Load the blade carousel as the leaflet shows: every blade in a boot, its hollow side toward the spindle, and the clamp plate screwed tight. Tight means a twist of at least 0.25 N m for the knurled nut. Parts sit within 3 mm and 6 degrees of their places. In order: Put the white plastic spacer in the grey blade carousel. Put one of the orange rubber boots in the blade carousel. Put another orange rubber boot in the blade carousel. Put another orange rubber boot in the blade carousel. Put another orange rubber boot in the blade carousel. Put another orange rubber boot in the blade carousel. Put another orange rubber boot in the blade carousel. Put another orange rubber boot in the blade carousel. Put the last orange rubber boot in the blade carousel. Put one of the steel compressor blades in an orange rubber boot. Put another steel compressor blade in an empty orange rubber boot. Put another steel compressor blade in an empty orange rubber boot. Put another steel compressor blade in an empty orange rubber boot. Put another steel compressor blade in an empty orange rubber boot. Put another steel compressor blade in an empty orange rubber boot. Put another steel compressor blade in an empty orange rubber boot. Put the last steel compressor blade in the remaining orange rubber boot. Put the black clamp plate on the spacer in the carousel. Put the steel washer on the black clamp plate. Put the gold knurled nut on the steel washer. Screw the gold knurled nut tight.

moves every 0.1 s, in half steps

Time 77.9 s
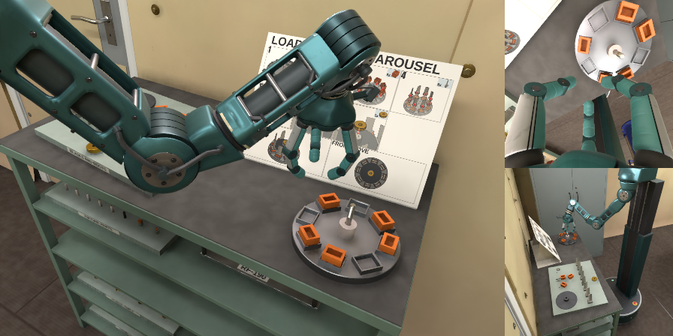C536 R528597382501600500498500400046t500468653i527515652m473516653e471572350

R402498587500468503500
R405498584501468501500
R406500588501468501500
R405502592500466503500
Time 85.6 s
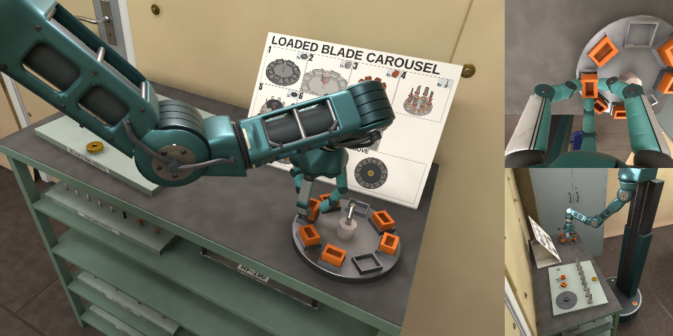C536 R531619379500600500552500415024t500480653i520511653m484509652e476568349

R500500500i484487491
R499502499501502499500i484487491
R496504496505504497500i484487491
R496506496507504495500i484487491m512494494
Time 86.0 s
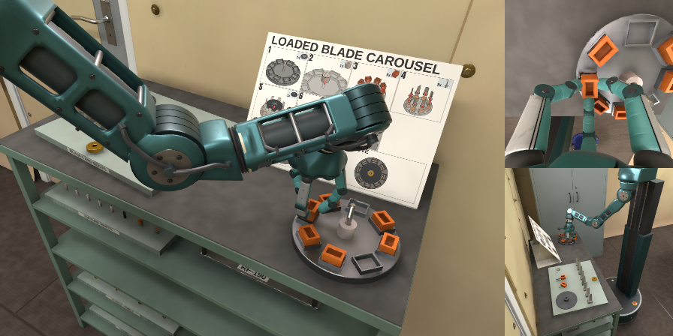C536 R530620378502600502551501414024t500480653i520511653m484509652e475569348

R497510497i484487490
R500510500i484487490
R500512500t501513494i484487491m512494494
R501516501t501515493i483486490m513493493
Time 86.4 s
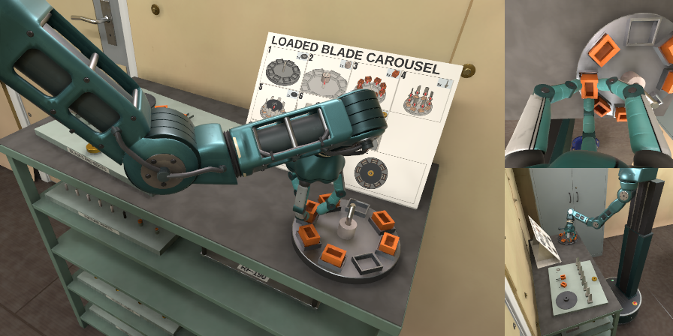C536 R530621379503600503550501414024t500480653i519511652m484509651e473570348

R501520501i483486491
R501520501499500501500t501515494i483486491m513493494
R504502501500500500500m514492493
R503502500499500501500
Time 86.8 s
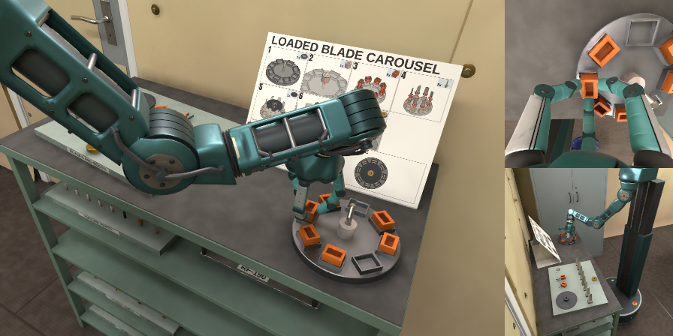C536 R530621379504600504550501414024t500480653i519511652m484509651e473570348

hold
hold
hold
hold
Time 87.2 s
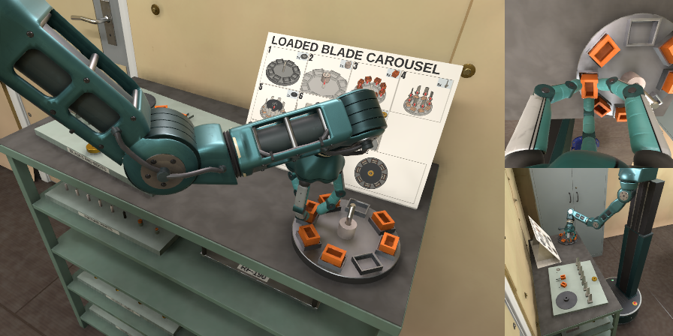C536 R530621379503600503551501414024t500480653i519511653m484509651e473570348

hold
R500494500499500501500
R500486500
R500488500
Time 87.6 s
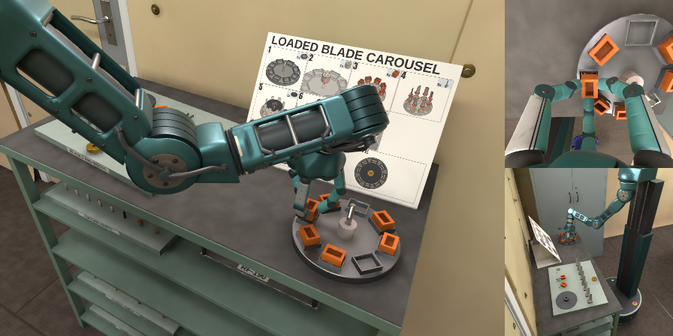C536 R530619379503600503550501414024t500480653i520511653m484509651e474570348

hold
R499498501
hold
hold
hold
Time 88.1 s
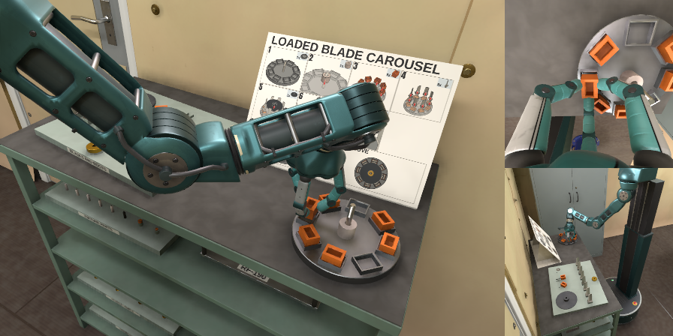C536 R530619379502600503551501414024t500480653i520511653m484509651e474570348

R500502500501500501500
R501506501506502502500
R501508501506502502500
R500510500
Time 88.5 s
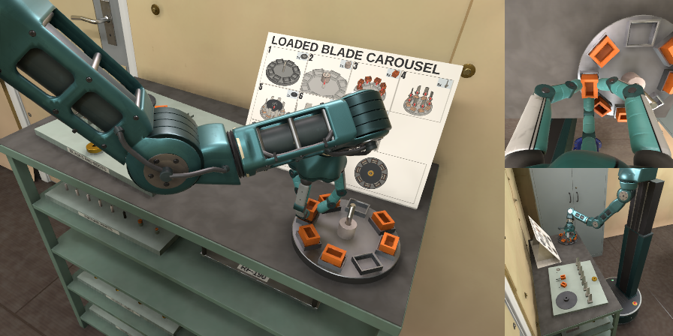C536 R530620379501600506550505413024t500480653i520511653m484509651e474570347

R500510500
R500512500
R500514503
R500518503
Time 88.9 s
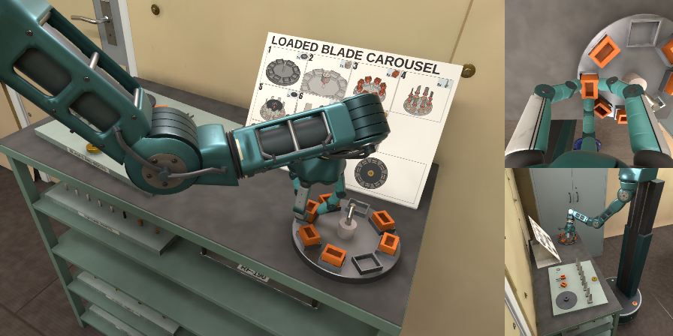C536 R530621379502600506550505413024t500480653i519511653m484509651e474570347

hold
hold
hold
R502516504
R502520504
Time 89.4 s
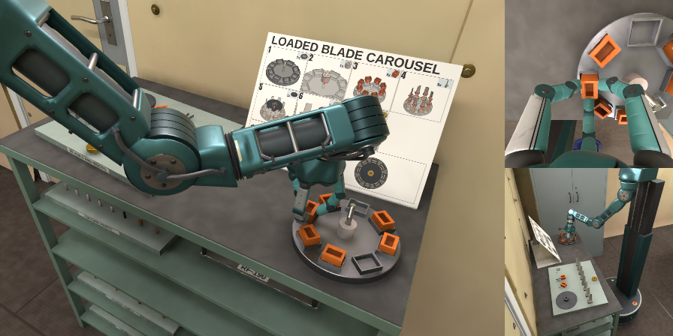C536 R530621379502600506550505413024t500480653i519511652m484509651e474570347

R502524504
R503526505
hold
hold
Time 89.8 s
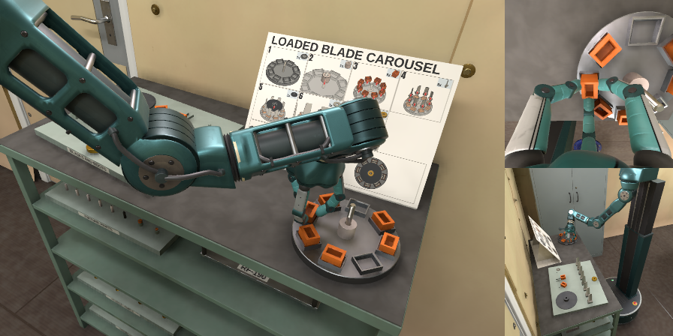C536 R530622378502600507550505413024t500480652i519511652m483510652e474570347

R502508507
R499496507
R499498507
hold
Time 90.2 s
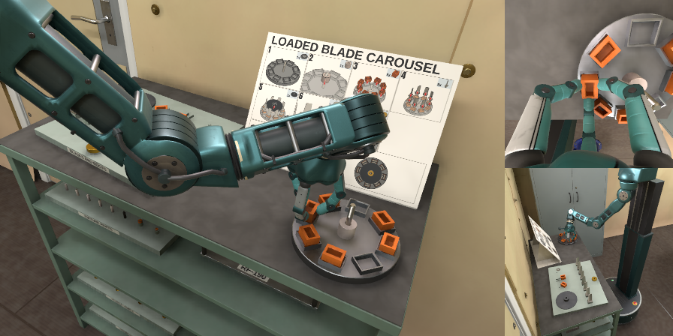C536 R530621379501600506550505413024t500480653i520511653m484509651e474571347

hold
R497502503497498500500
R499502504495498503500
R499504504493498505500
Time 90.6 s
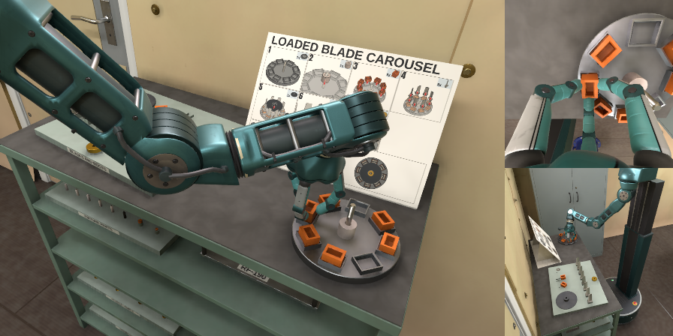C536 R530621379501600504550503414024t500480653i520511653m484509651e474570348

R499510504496500502500
R499514501
R499518501
R500520503
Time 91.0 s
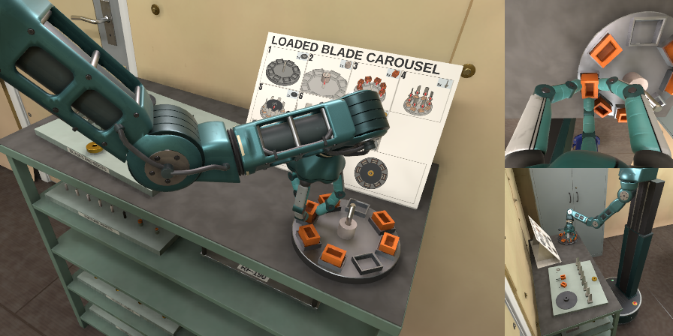C536 R530621379501600503550502414024t500480653i520511652m484509651e475569348

hold
hold
hold
R500500500
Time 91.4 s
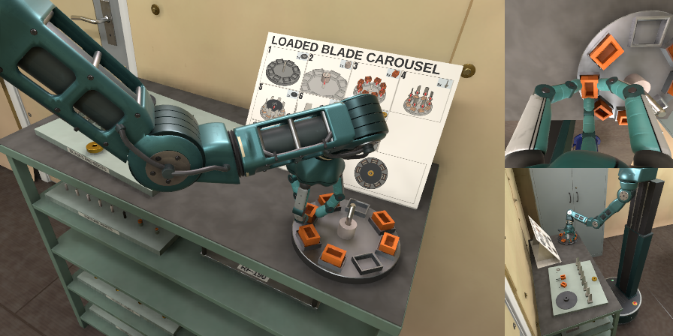C536 R530623379500600502550502414024t500480653i519511652m484509651e474570348

hold
hold
Rt500515493i481488490m513493493
R500500500
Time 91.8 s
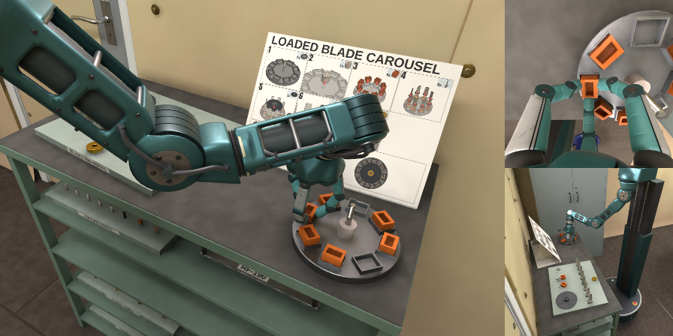C536 R530623379500600502550502414024t500480653i519511653m484509651e475570348

hold
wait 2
R500504503t500514493i483489491m512494494
R499506504t500506498i492495497m505497498
R500506503t500499500i500500501m500500501
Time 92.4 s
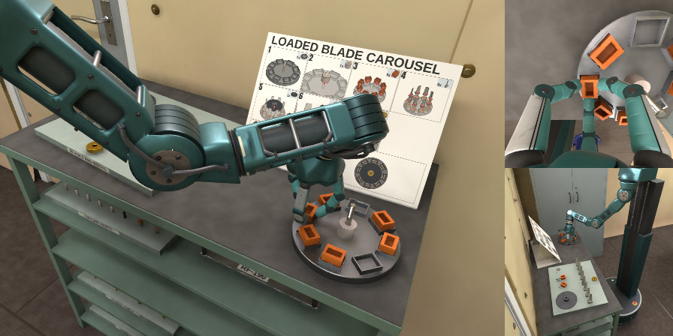C536 R530623379500600502550502413024t500480653i520511652m484509651e475569349

R500504503t500499500i501501500m499500500
R500502503t500498500i502501500m499501500
R501498501t500498500i502501500m498501499
R501486501t500496500i503502500m497502500
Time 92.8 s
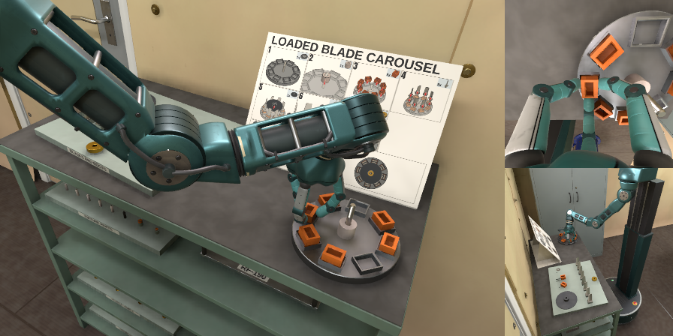C536 R530623379500600502550502414029t500477653i522512653m482510652e475569348

R500476503t500490499i509505500m490506500
R488474513500502500500t500492499i507504500m492505501
R473474527500506500500i503502500
R456478544t500499500
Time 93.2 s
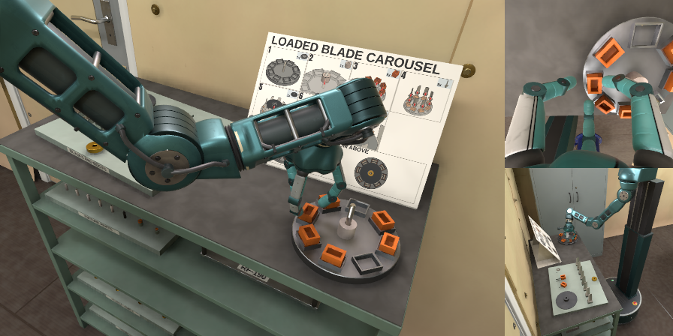C536 R528617382500600502548502413046t500468652i528516653m474515652e473571350

R444482557m499501500
R435484568
R430484577499500499500
R426486581
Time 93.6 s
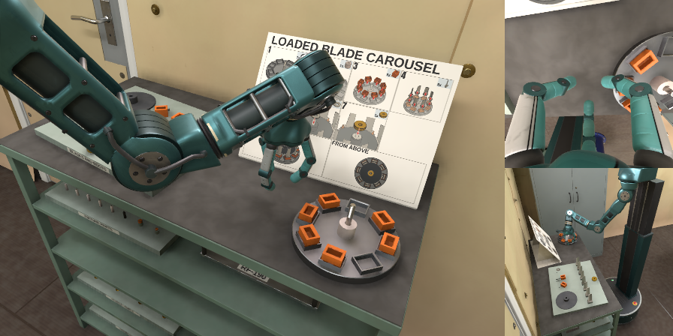C536 R516614394501600502548501412046t500469653i527516653m473515652e464575355

R423488584499498501500
R416492592500494503500
R412496596501494501500
R413500599500494500500
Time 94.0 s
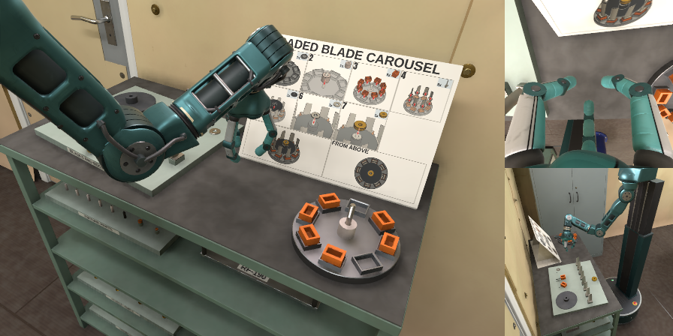C536 R496611416500600501550500414046t500469653i527516653m473516652e456577362

R415504599500492500500
R413502599501492501500
R410498596501492501500
R410496596501492501500
